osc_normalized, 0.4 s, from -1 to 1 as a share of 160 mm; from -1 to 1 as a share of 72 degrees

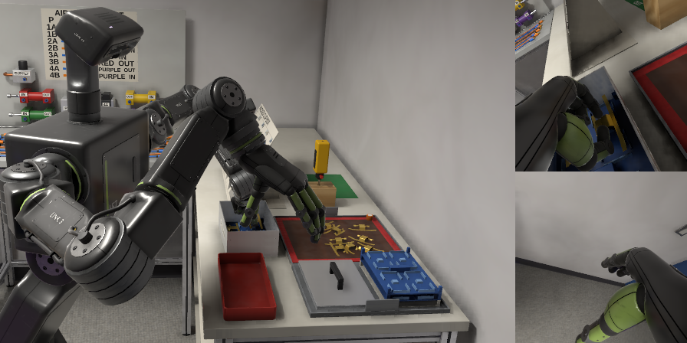R 461 -170 363, 0 0 -100, 100 0 0, 96, tips 15 -12 123, 21 106 124, 4 106 125, -13 107 122, -28 104 102. L 253 549 32, 15 18 -97, 38 -92 -11, 4, tips 18 -32 106, 18 -59 108, 7 -44 68, -10 -41 61, -22 -40 55. Base. Camera 612 -1026 754, -21 92 -33, 97 24 5

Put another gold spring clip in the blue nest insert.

[0.000, 0.000, 0.000, 0.000, 0.000, 0.000, -1.00, 0.000, 0.000, 0.000, 0.000, 0.000, 0.000, 0.000, 0.000, 0.000, 0.000, 0.000, 0.000, 0.000, 0.000, 0.000, -0.020, 0.020, -0.060, 0.004, -0.004, 0.014, 0.95, 0.000, 0.000, 0.000, 0.000, 0.000, 0.000, 0.000, 0.000, 0.000, 0.000, 0.000, 0.000, 0.000, 0.000, 0.000, 0.000, 0.000, 0.000]
